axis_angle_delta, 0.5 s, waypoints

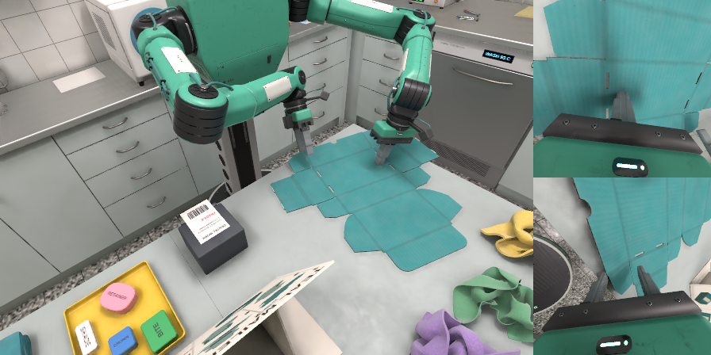R 424 -2 43, 49 -13 -86, 83 -23 50, 56. L 578 155 15, -7 -26 -96, -31 -91 27, 0. Camera 997 -460 625, -64 35 -68, 55 83 -10

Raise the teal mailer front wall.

right position: -0.2 0.2 1.0; rotation: -0.26 -0.95 0.19 12.9; gripper: 5.5
left position: -0.4 0.2 -1.8; rotation: 0.62 0.70 -0.35 1.1
